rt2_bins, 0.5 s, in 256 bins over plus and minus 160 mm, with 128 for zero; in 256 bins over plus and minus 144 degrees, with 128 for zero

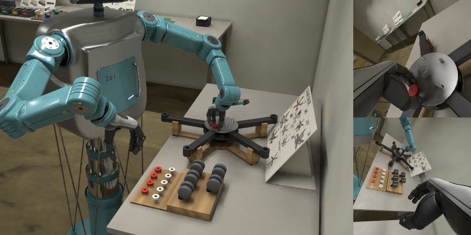R 473 -345 370, 0 0 -100, 26 97 0, 46, tips 15 16 125, 23 77 125, 6 77 126. L 344 367 107, 0 0 -100, 90 -44 0, 35, tips 15 -22 124, 24 -72 125, 6 -73 125. Base. Camera 1116 -998 941, -52 72 -46, 80 59 2

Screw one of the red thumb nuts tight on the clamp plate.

0 128 128 128 128 128 128 133 128 128 128 128 128 128 128 128 128 125 126 129 128 128 161 160 128 128 128 128 128 128 128 128 128 128 128 128
